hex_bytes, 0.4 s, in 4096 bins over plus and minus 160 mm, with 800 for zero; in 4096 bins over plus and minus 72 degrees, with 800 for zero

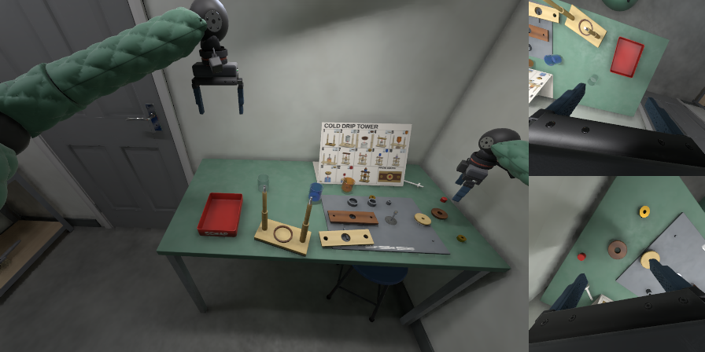R 745 539 565, 0 100 0, -65 0 -76, 110. L -128 230 586, 0 100 -1, -100 0 0, 106. Base. Camera 688, 0 64 77, 100 0 0

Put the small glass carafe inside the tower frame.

8008008008008008000006556A4B4A7FD7FB953105800800800
